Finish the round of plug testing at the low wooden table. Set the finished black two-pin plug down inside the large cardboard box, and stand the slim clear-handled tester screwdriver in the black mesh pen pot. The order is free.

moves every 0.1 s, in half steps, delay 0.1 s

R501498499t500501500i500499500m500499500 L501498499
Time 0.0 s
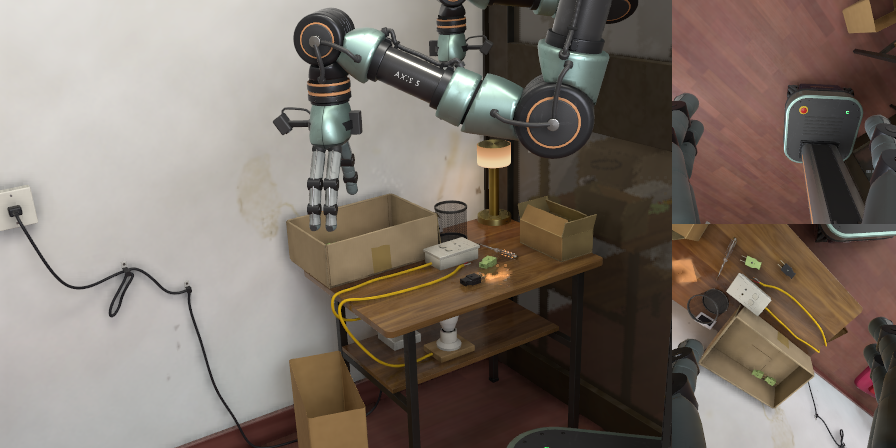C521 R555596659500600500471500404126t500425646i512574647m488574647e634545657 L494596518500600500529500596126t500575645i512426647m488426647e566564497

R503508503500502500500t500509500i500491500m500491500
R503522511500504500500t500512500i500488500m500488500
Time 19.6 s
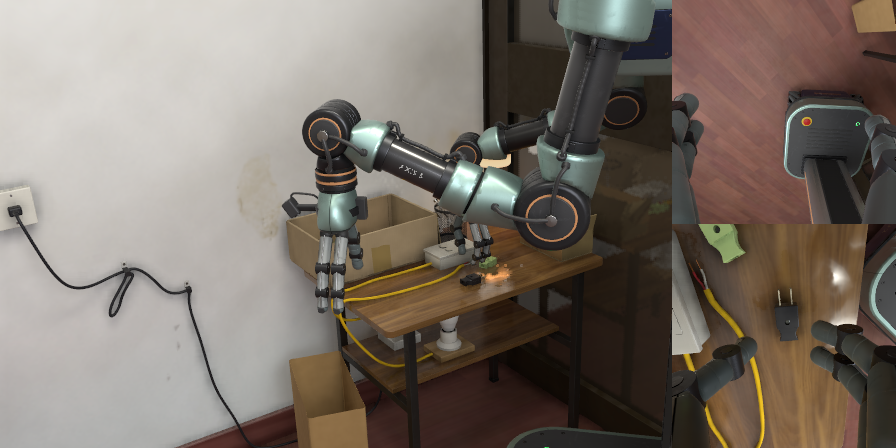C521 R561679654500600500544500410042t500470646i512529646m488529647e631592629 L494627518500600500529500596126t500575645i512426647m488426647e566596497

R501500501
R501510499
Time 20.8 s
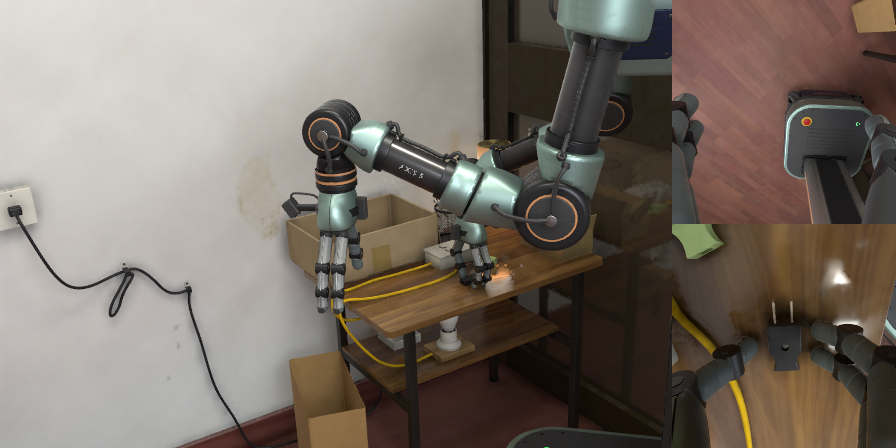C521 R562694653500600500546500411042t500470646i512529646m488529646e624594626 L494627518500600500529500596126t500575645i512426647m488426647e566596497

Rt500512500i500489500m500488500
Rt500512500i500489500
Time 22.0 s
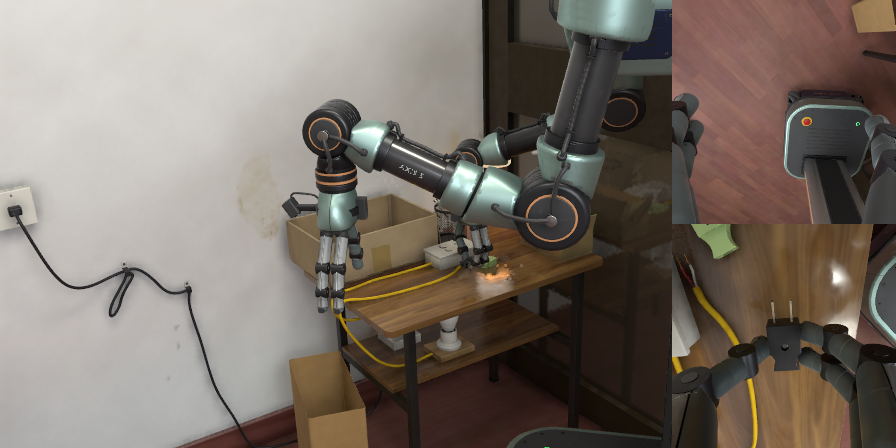C521 R562682653500600500546500411020t500482645i512519646m488518646e630593628 L494627518500600500529500596126t500575645i512426647m488426647e566596497

hold
hold
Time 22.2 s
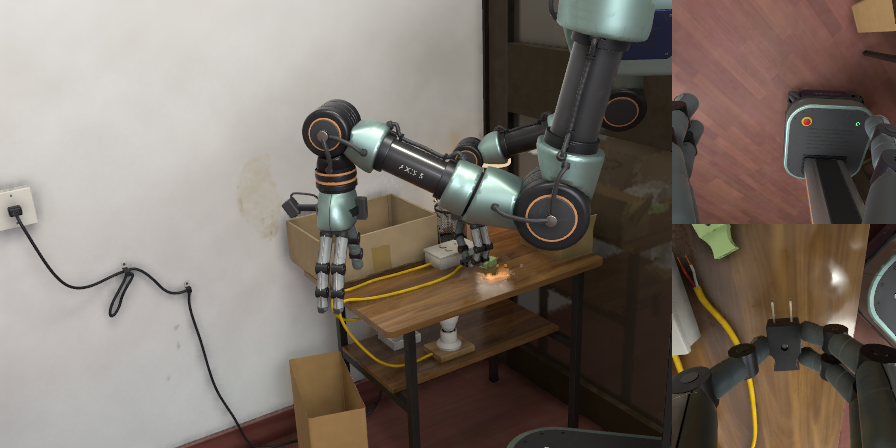C521 R562682653500600500546500411020t500482645i512519646m488518646e630593628 L494627518500600500529500596126t500575645i512426647m488426647e566596497

R492486509500504500500
R483474522500510500500
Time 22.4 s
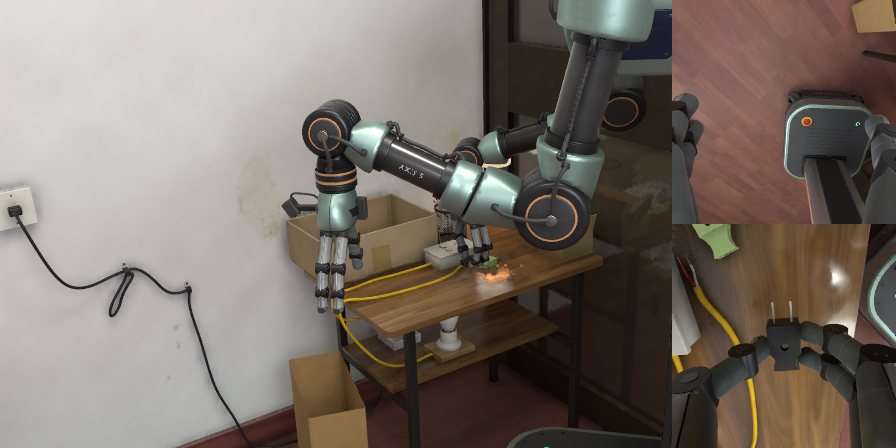C521 R561681654500600500545500411020t500482645i512519646m488518646e630593629 L494627518500600500529500596126t500575645i512426647m488426647e566596497

R471458536500516500500
R461446543500522500500
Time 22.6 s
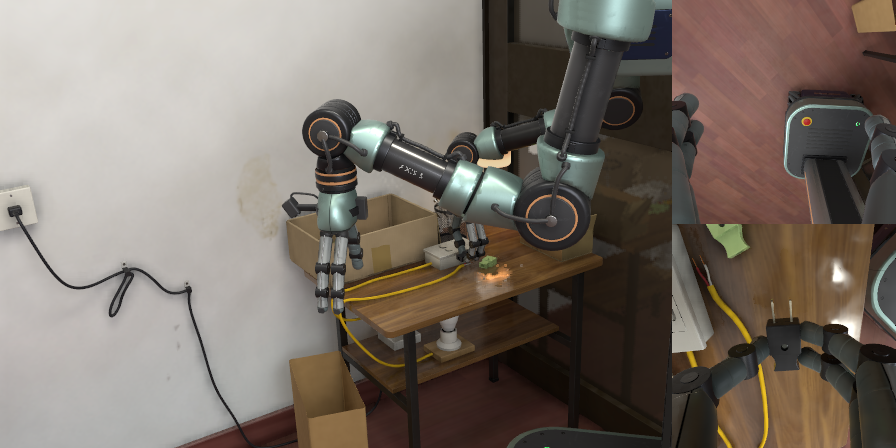C521 R559679656500600500542500409020t500482645i512519646m488518646e629592630 L494627518500600500529500596126t500575645i512426647m488426647e566596497

R456438549500526500500
R452434554500528500500
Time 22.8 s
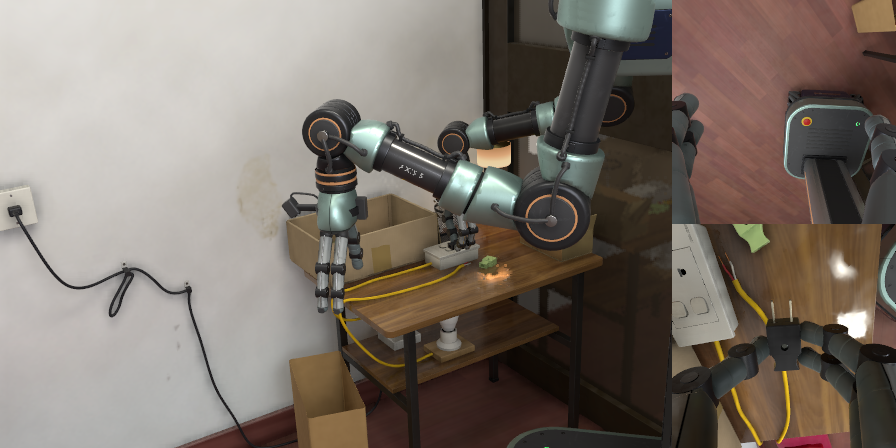C521 R555673661500600500534500406020t500482645i512519646m488518646e627591634 L494627518500600500529500596126t500575645i512426647m488426647e566596497

R449434557500528500500
R449440557500526500500
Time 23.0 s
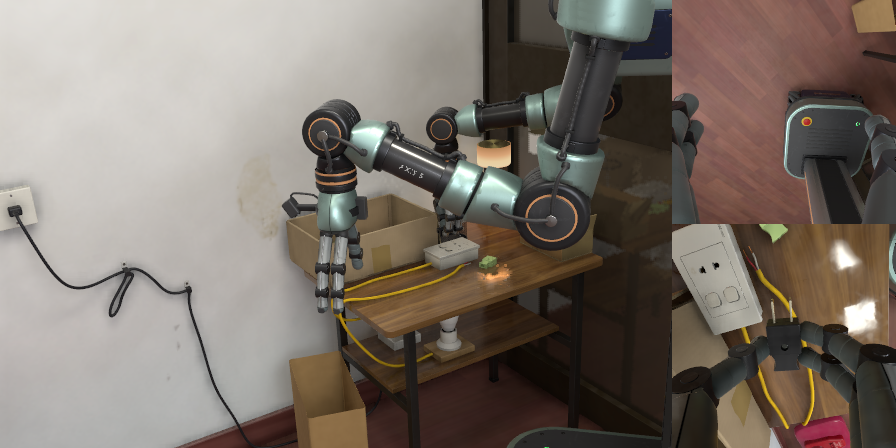C521 R549666667500600500524500403020t500482645i512519646m488518646e623590639 L494627518500600500529500596126t500575645i512426647m488426647e566596497

R446446564500528500500
R443454567500528500500
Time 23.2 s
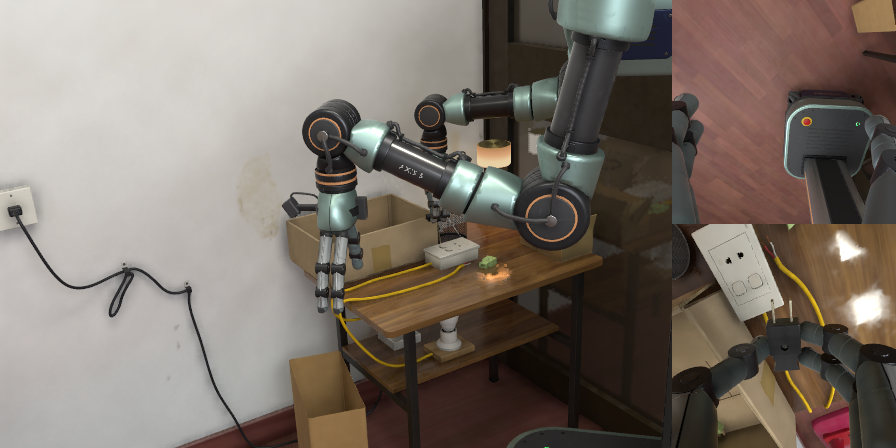C521 R544660673500600500514500401020t500482645i512519646m488518646e618588643 L494627518500600500529500596126t500575645i512426647m488426647e566596497

R442458569501528501500
R439460569501528501500
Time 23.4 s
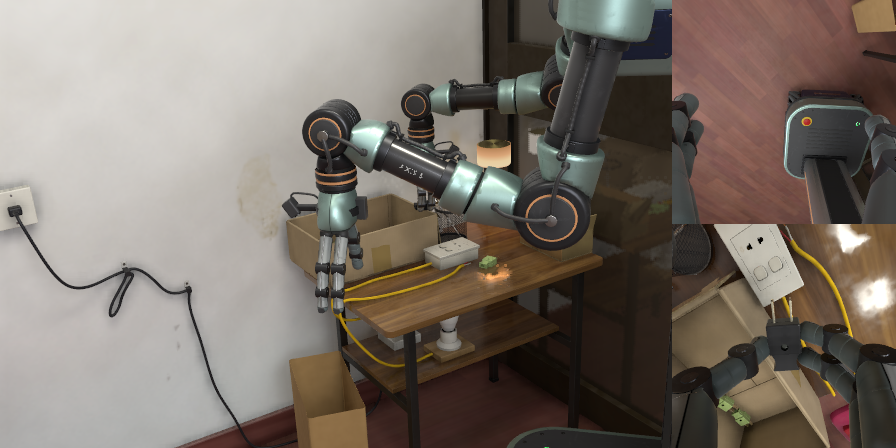C521 R538655681500600500504500400020t500482645i512519646m488518646e611586647 L494627518500600500529500596126t500575645i512426647m488426647e566596497

R437460567500528500500
R437460567500528500500
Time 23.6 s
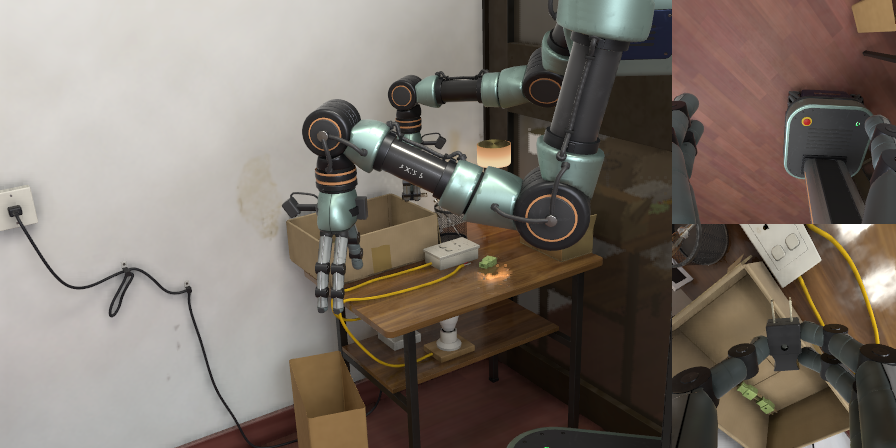C521 R529651690500600500491500400020t500482645i512519646m488518646e598581652 L494627518500600500529500596126t500575645i512426647m488426647e566596497

R441462563503526500500
R449468557503522500500
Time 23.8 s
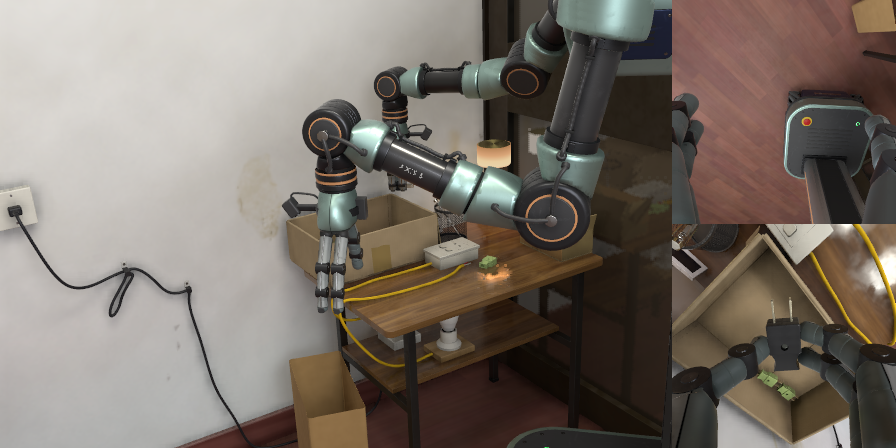C521 R524648696500600499483499401020t500482645i512519646m488518646e593579653 L494627518500600500529500596126t500575645i512426647m488426647e566596497

R461474543501518501500
R473478530501514501500
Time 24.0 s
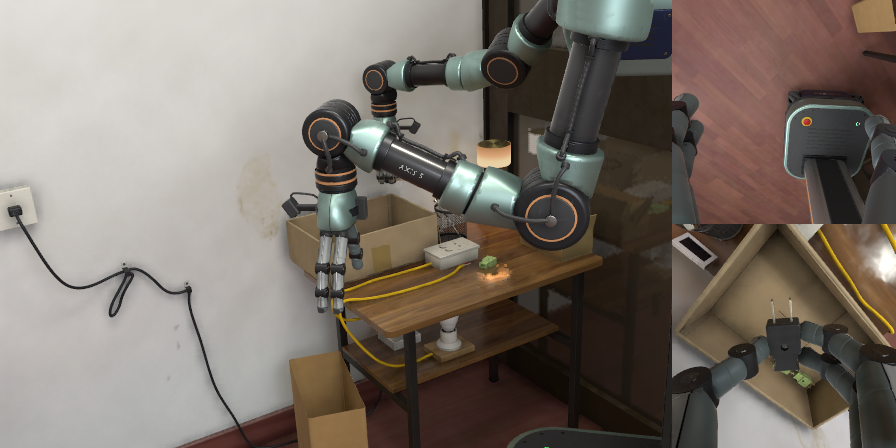C521 R518644703500600500474500403020t500482645i512519646m488518646e581571656 L494627518500600500529500596126t500575645i512426647m488426647e566596497

R487488515
hold
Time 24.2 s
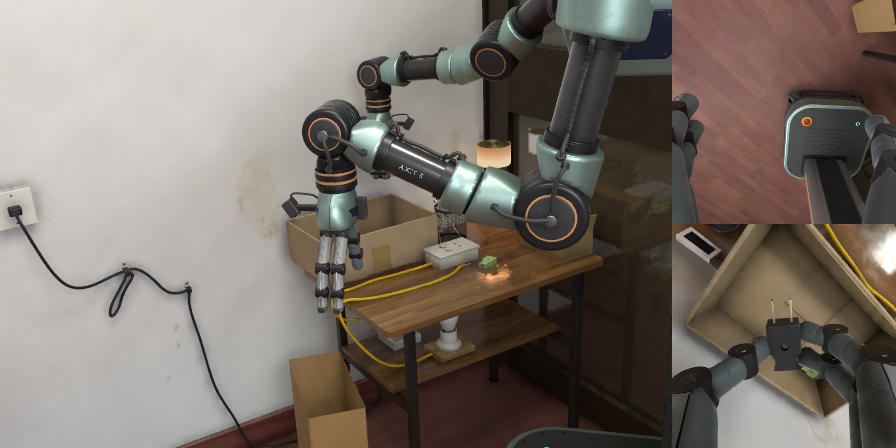C521 R517643705500600500471500404020t500482645i512519646m488518646e579569656 L494627518500600500529500596126t500575645i512426647m488426647e566596497

hold
R501496499
hold
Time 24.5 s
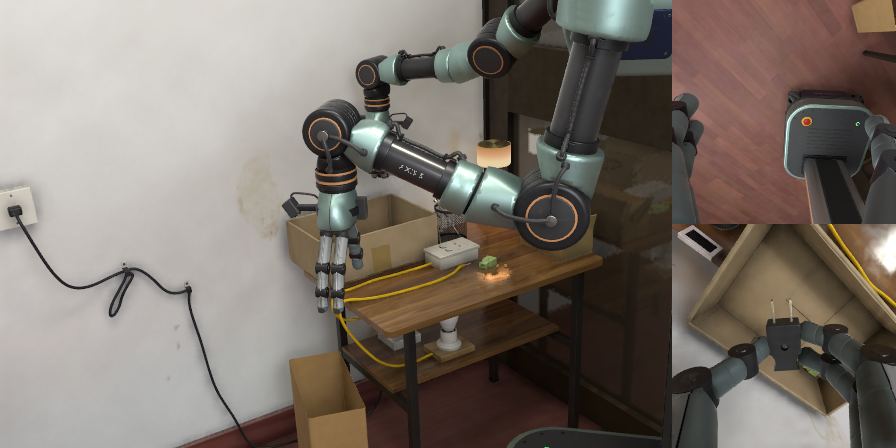C521 R516643705500600500471500404020t500482645i512519646m488518646e577568656 L494627518500600500529500596126t500575645i512426647m488426647e566596497

R501502499e494502500 L501504499e497506500
R503514497e496514499 L501514499e497516500
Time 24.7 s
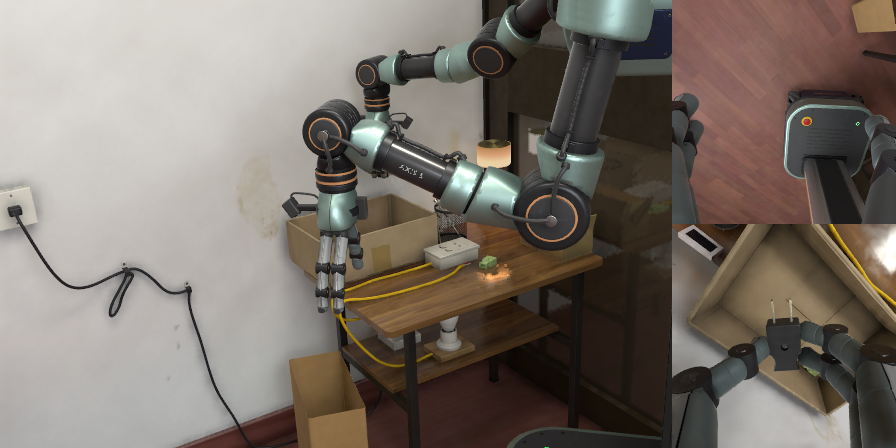C521 R516643705500600500471500404020t500482645i512519646m488518646e577568656 L494628518500600500529500596126t500575645i512426647m488426647e566596497

R503524497e496526499 L501526499e497528500
R501534499e494534500 L501536499e499538501
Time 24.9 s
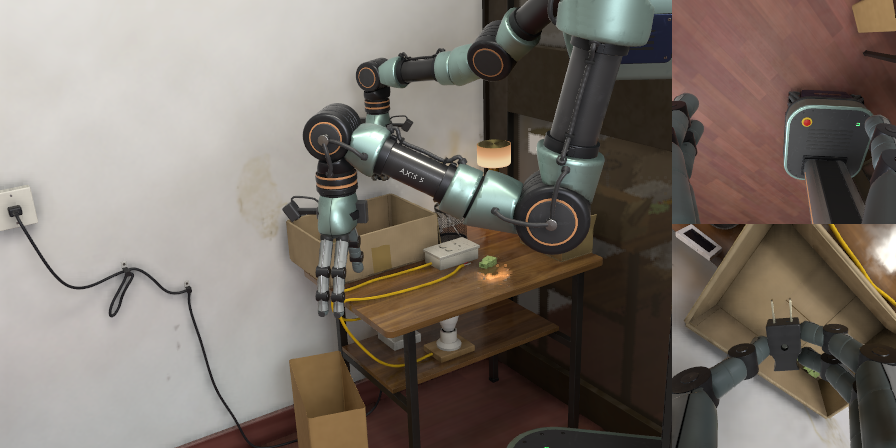C521 R516645705500600500471500404020t500482645i512519646m488518646e577569656 L494629518500600500529500596126t500575645i512426647m488426647e566597497

R501544499e493538499 L501546499e500542500
R500550497e490538499 L501552499e503544500
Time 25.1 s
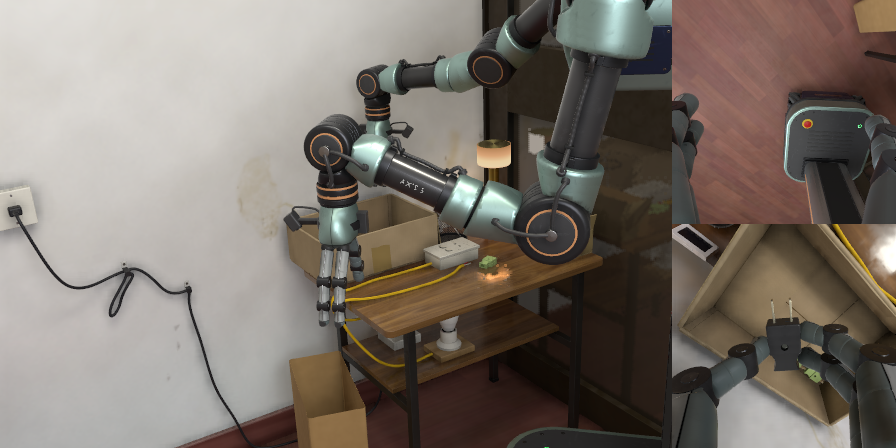C521 R516650705500600500471500404020t500482645i512519646m488518646e577573656 L494634518500600500529500596126t500575645i512426647m488426647e566601497

R503546497e493538499 L501548499e500542500
R501538499e494536500 L501540499e499540501
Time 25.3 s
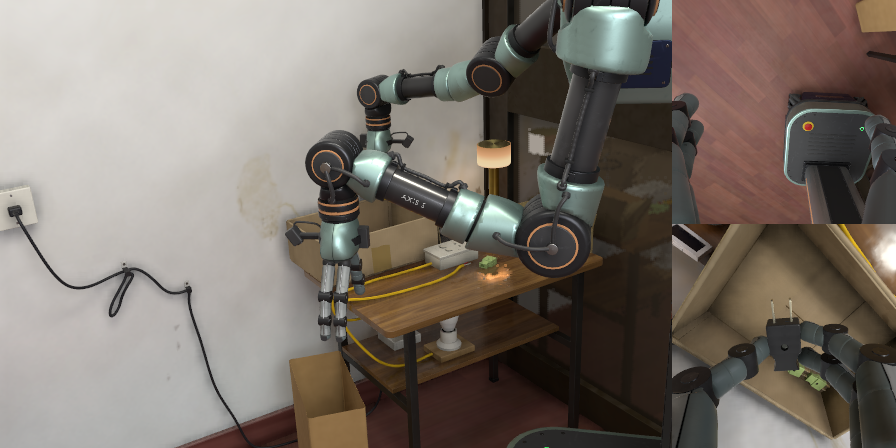C521 R516656705500600500471500404020t500482645i512519646m488518646e577577656 L494640518500600500529500596126t500575645i512426647m488426647e566605497

R501534499e497538500 L501536499e497540500
R501536499e496538499 L501538499e497542500
